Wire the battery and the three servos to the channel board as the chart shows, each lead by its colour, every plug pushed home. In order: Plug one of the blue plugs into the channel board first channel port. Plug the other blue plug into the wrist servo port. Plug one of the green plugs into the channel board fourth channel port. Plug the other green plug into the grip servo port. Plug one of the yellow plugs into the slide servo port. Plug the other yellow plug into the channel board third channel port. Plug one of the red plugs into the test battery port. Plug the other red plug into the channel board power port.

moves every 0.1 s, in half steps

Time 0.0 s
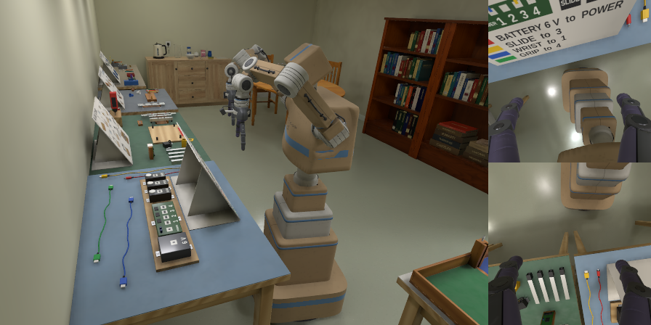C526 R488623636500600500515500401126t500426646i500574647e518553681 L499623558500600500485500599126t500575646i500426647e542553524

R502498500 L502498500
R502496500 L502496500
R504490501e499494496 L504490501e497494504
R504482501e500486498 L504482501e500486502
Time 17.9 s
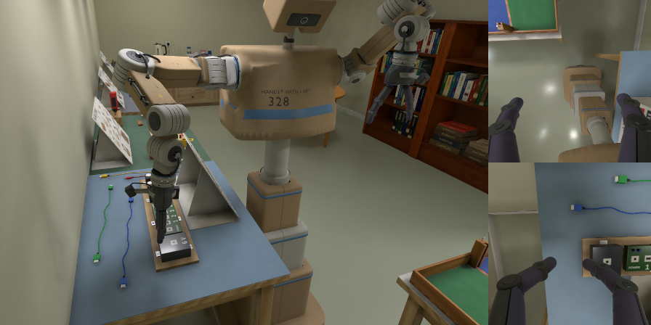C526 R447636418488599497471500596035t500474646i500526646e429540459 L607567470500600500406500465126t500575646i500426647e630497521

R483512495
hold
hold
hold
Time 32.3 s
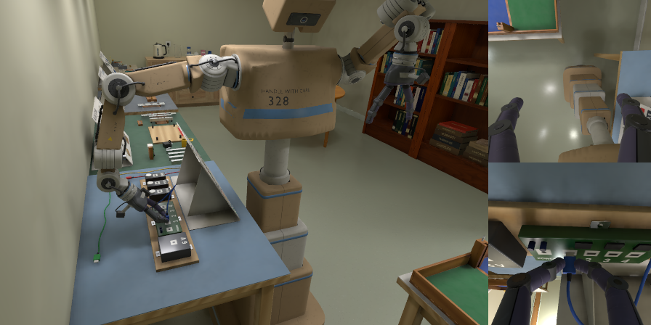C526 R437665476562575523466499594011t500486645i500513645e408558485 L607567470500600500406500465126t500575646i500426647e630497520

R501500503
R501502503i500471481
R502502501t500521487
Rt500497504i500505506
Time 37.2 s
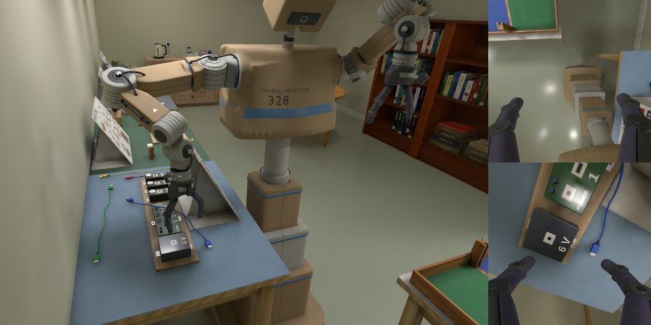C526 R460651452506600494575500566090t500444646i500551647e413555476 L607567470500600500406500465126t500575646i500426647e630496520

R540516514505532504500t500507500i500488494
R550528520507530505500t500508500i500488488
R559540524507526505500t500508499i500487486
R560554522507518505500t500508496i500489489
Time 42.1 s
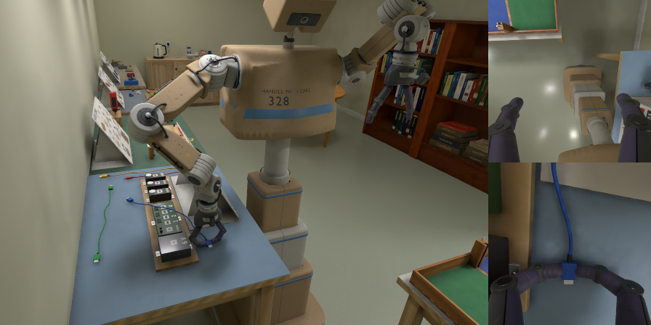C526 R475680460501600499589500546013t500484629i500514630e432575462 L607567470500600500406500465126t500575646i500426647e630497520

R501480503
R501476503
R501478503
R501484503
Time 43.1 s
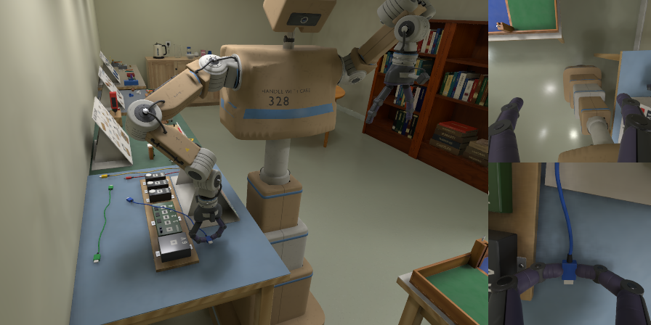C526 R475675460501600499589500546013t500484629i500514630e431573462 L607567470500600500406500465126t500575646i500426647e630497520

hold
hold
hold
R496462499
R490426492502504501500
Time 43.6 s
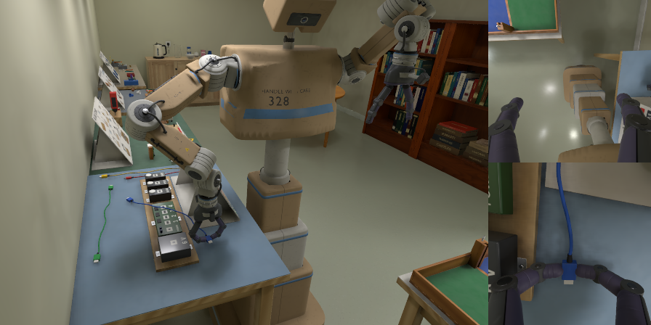C526 R475674460501600499589500546013t500484629i500514630e431572462 L607567470500600500406500465126t500575646i500426647e630497520

R479412477501510503500
R468424466501516503500
R455446456500522500500
R441466448500524500500
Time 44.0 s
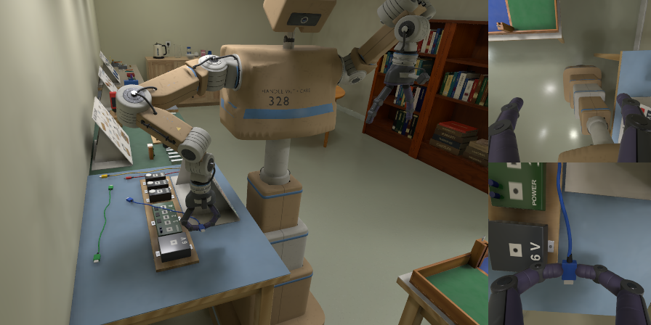C526 R469659453500600500593500537013t500484629i500514630e424563465 L607567470500600500406500465126t500575646i500426647e630497520

R432478445500526500500
R429484446502526501500
R428486443499526502500
R427490445499526502500
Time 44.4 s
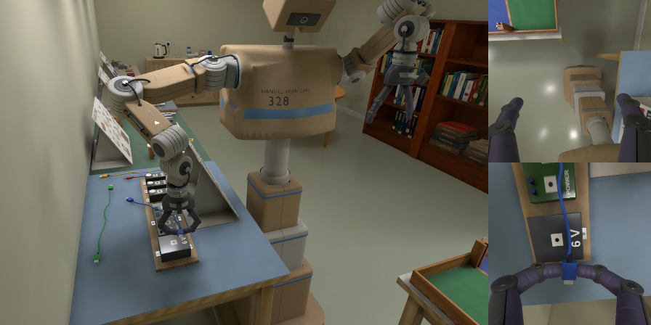C526 R454656442500600500598500519013t500484629i500514630e419558470 L607566470500600500406500465126t500575646i500426647e630497520

R426498449499526502500
R422504452499524502500
R420510457497524501500
R417514460497524501500
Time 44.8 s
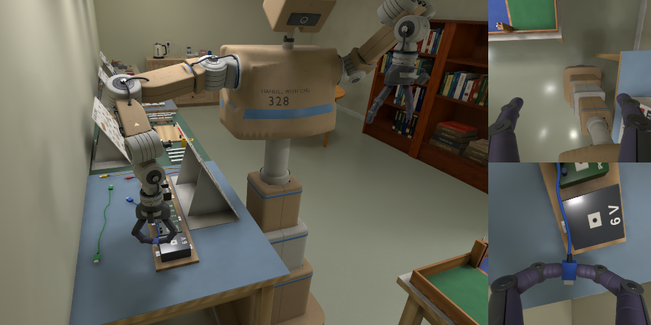C526 R438657431500600500600500502013t500484629i500514630e417558471 L607567470500600500406500465126t500575646i500426647e630497520

R419520461497524501500
R425528461499522502500e526516474
R430536465499520502500
R434542467497518501500
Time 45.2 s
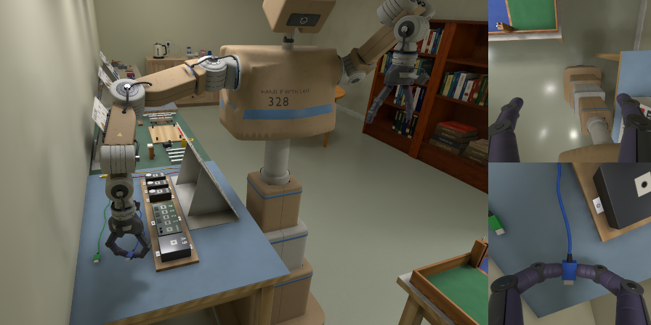C526 R422663423500600501599500486013t500484629i500514630e421561467 L607567470500600500406500465126t500575646i500426647e630497521

R441560476499514502500
R452570485499510502500
R474564494
R492546499497502503500e563562489
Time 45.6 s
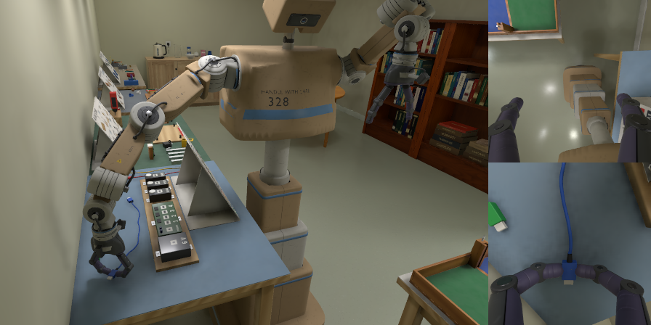C526 R412677419501600501598499478013t500484629i500514630e435575460 L607567470500600500406500465126t500575646i500426647e630497521

R501524503
hold
hold
hold
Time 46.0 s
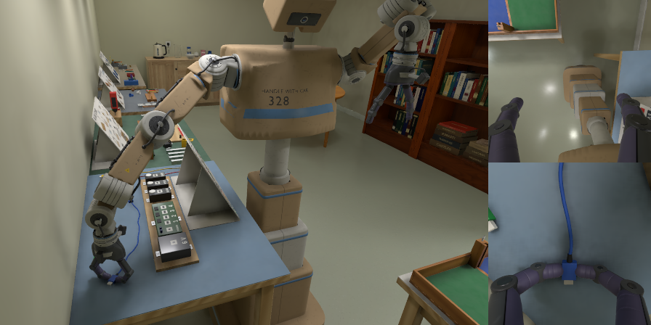C526 R411680419500600500597500478013t500484629i500514630e439579460 L607566470500600500406500465126t500575646i500426647e630497520

R504498506t500504499i500493497
R504500506t500501499i500497499
Rt500499500i500501500
Rt500497500i500503500
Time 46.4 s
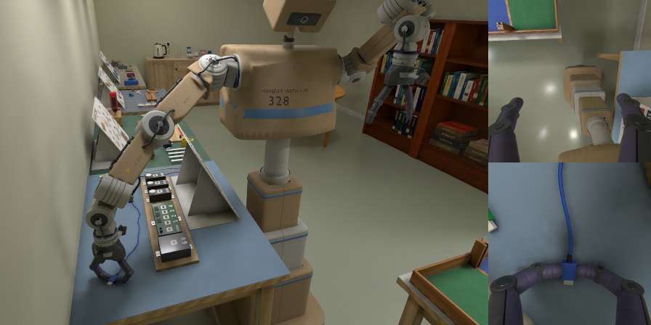C526 R412680419500600499597500478014t500484629i500514629e439579460 L607567470500600500406500465126t500575646i500426647e630497520

Rt500495501i500506501
Rt500492501i500509501
R503498508t500491502i500510502
Rt500491503i500510502
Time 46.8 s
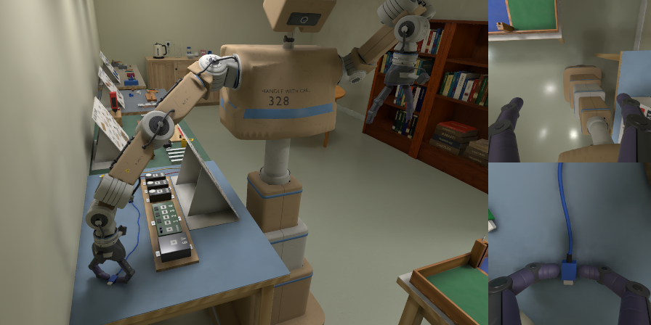C526 R412680419500600499597500478025t500478628i500520629e439579460 L607567470500600500406500465126t500575646i500426647e630497520

Ri500508503
Ri500507502
Ri500505502
Ri500504502
Rt500502501i500500501
Rt500506499i500495499
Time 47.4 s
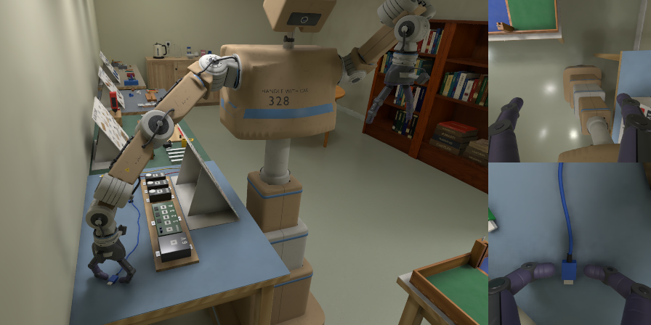C526 R411680419499600499597500478034t500474630i500525630e439579460 L607567470500600500406500465126t500575646i500426647e630497520

Rt500510497i500489496
R504498506t500511496i500485494
R504484506t500507498i500489496
R506464507t500493503i500507504
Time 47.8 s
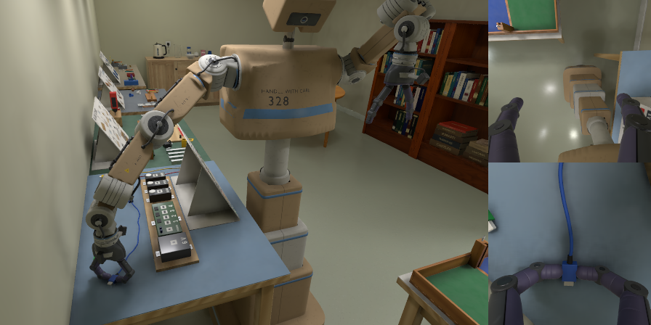C526 R412680419500600500597500478014t500484627i500515626e438578460 L607567470500600500406500465126t500575646i500426647e630497520

R510442508t500491504i500510506
R516430513t500490503i500511505
R524428516t500497501i500504502
R526438515
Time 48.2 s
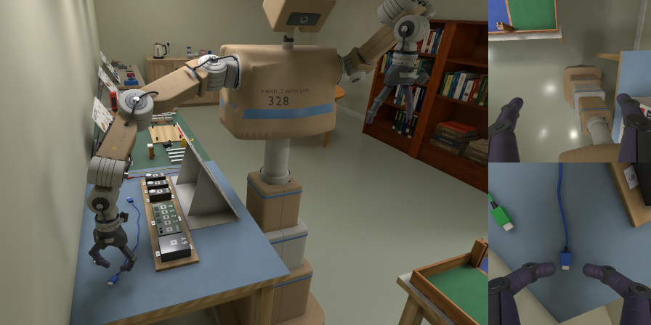C526 R414668420499600499597501478034t500474631i500525632e425565465 L607566470500600500406500465126t500575646i500426647e630497520

R519462512t500502499i500499499
Ri500499499
Rt500501500
R503496503
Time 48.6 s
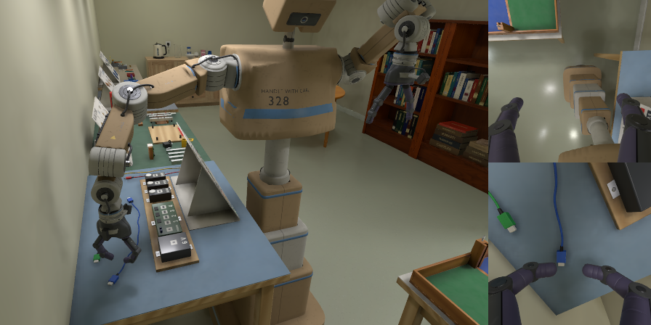C526 R416663421499600499597501478031t500476630i500523631e422562466 L607567470500600500406500465126t500575646i500426647e630497520

hold
hold
Rt500494506i500505506
Rt500482514i500521515
Rt500464516i500539516
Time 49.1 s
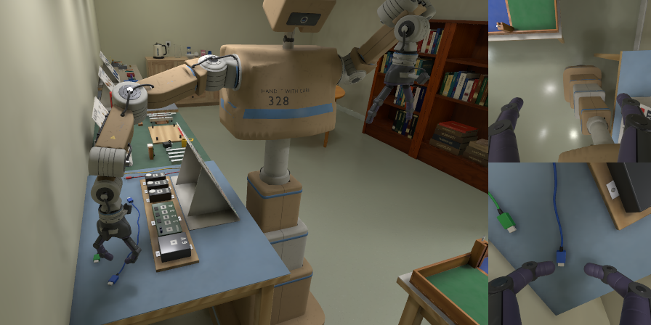C526 R416663421500600500597500478043t500470637i500530637e422562466 L607566470500600500406500465126t500575646i500426647e630497520

Rt500460510i500543509
Ri500531502
Rt500485500i500516499
Rt500492499
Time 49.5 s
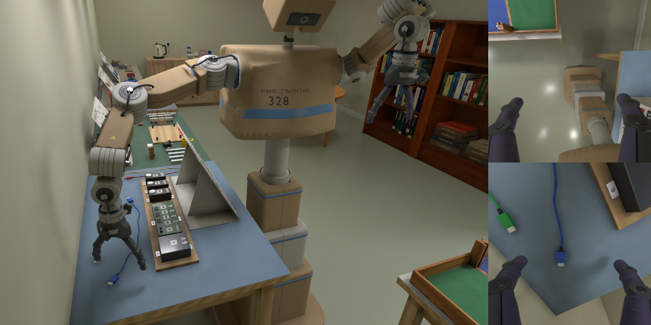C526 R416663421500600500597500478125t500430647i500573647e422562466 L607566470500600500406500465126t500575646i500426647e630497520

Rt500495499
R501496503500498500500t500503499i500494500
R501496503500486500500t500512500i500488500
R502494505500472500500t500513500i500489500
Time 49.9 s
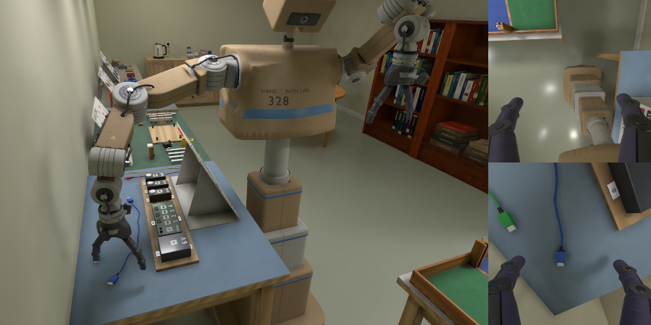C526 R416663421500600500598500481120t500432646i500568647e423562466 L607566470500600500406500465126t500575646i500426647e630497520

R502494505500466500500t500510499i500490499
R502494505500466500500t500506499i500489499
R503494503500466500500t500505500i500489500
R500492504500464500500t500505500i500488500
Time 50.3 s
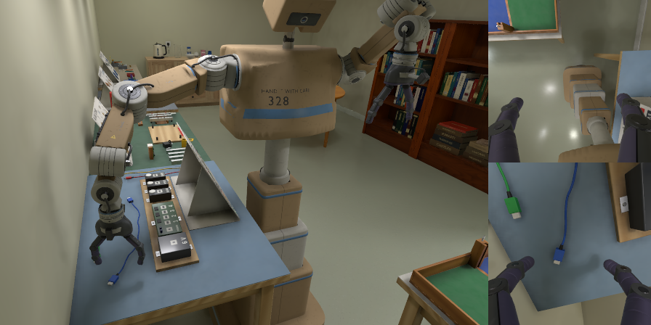C526 R417663421500600500600500506095t500443646i500554646e422561466 L607566470500600500406500465126t500575646i500426647e630497520

R500492504500464500500t500506500i500487500
R500492504500464500500t500507500i500488500
R503494503500464500500t500508500i500488500
R503494503502464501500t500508500i500488500
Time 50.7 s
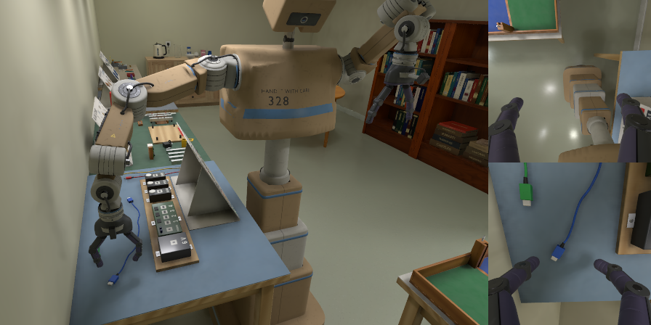C526 R417662421500600500595500531073t500451646i500541647e422560466 L607566470500600500406500465126t500575646i500426647e630497520

R503496503502466501500t500508500i500488500
R500496504500466500500t500508500i500488500
R500496504500466500500t500509500i500489500
R500496504502466501500t500512500i500495500
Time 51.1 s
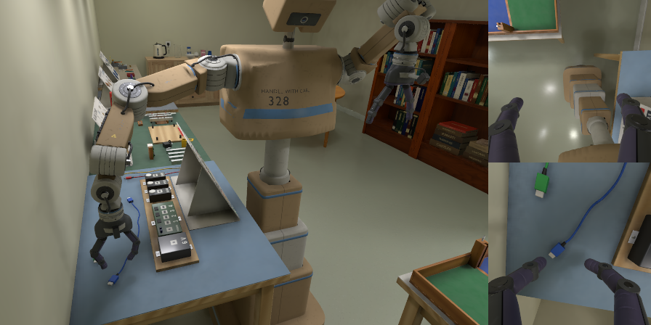C526 R417662421500600501585500553049t500461646i500527647e422560466 L607567470500600500406500465126t500575646i500426647e630497520

R501496503502464501500t500512500i500496500
R501496503501464503500t500512500
R501496503499464502500t500501500i500494499
R501496503499466502500t500505498i500487496
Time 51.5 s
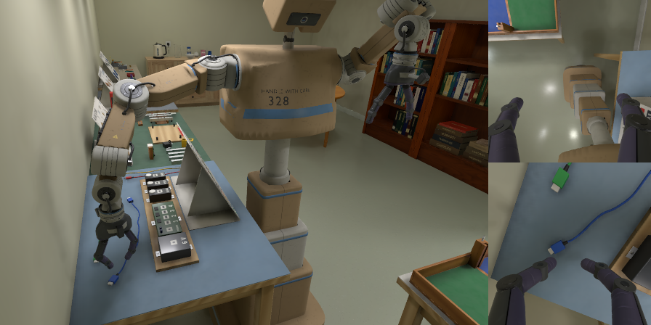C526 R417662421499600502568500573032t500474646i500523646e423560465 L607567470500600500406500465126t500575646i500426647e630497520

R499496502502466501500t500503499i500496499
R501496503502466501500t500509498i500493498
R500496504501464503500t500501501i500508502
R500496504501464503500i500507502
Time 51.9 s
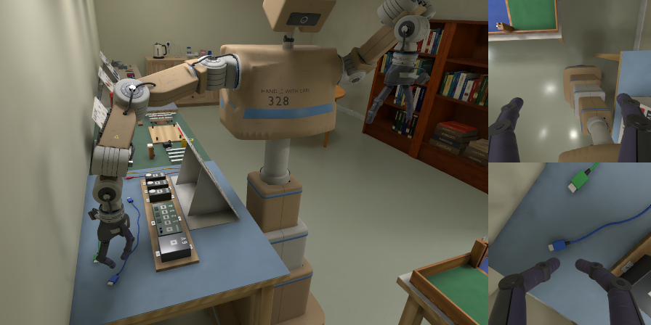C526 R417662421497600502548499588020t500479645i500516645e424559464 L607567470500600500406500465126t500575646i500426647e630497520

R500496504501464503500
R502496505501466503500e507492494
R502496505499466504500
R503496503499466504500
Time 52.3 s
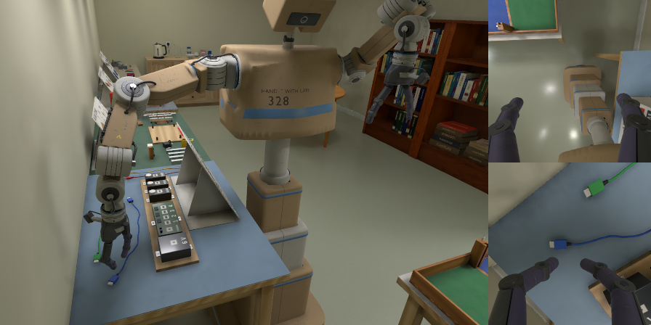C526 R417662421495600502525500597029t500476646i500523646e424558464 L607566470500600500406500465126t500575646i500426647e630496520

R501496503501464503500
R501496503501464503500
R500496504499464504500
R500496504498466506500
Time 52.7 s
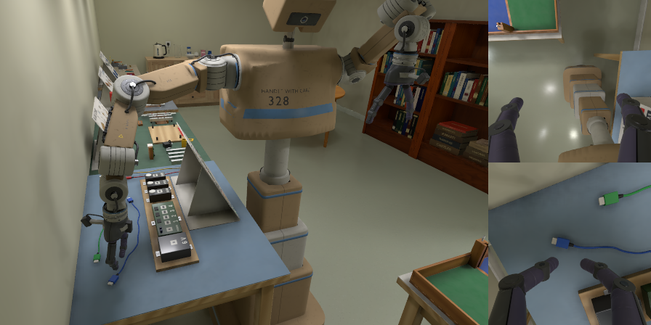C526 R417662421492600500500500600029t500476646i500523646e423557465 L607567470500600500406500465126t500575646i500426647e630497520

R499496504500466506500
R499498504499466508500
R501498503498466510500
R501498503496468511500
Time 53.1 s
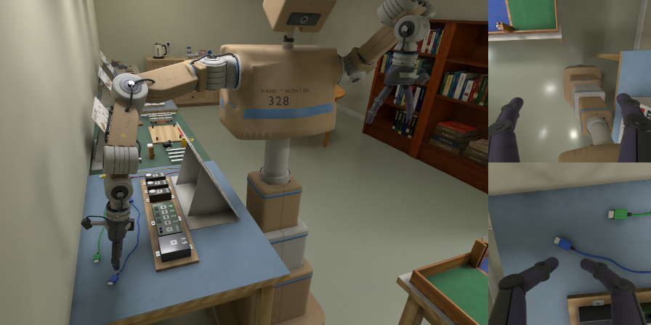C526 R416662421487599497476500597029t500476646i500523646e422556465 L607566470500600500406500465126t500575646i500426647e630497520

R501498503496468511500
R500500504495468513500
R501500503493468512500
R501500503490468513500
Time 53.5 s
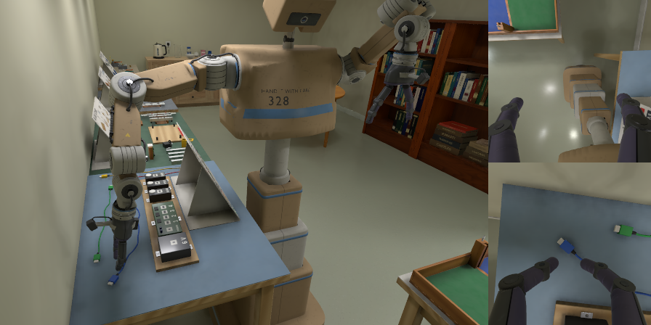C526 R416663421480597490454500589029t500476646i500523646e421556467 L607567470500600500406500465126t500575646i500426647e630497520

R501500503490470513500
R500502504490470515500
R500502504488470514500e483510521
R500504506488468514500
